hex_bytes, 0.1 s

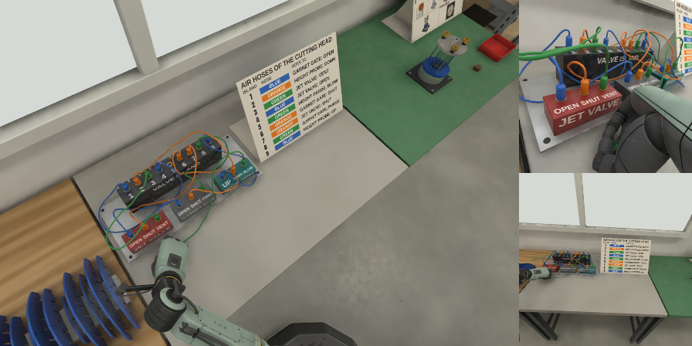R -222 940 209, -38 91 14, 26 -4 96, 0, tips 26 50 125, 25 68 131, 8 53 89, -13 48 80. Base. Camera 948, 7 88 47, 100 -7 0

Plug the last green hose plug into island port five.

7C67DC7EB800800800FFF7EE7F1802800800800800800800800800800800800800
